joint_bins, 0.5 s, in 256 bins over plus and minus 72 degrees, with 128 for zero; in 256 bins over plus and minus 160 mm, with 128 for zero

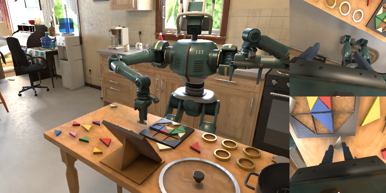R joints 87 34 -97 99 -94 82 -25, 457 -127 58, 0 -1 -100, 100 1 0, 29. L joints 113 84 -74 134 -59 115 -122, 255 318 282, 0 0 -100, 0 -100 0, 110. Torso joints 355. Base. Camera 1368 364 590, -82 -44 -36, -46 89 -1

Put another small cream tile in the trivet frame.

126 97 131 94 130 130 140 62 128 128 128 128 128 128 128 255 128 128 128 128
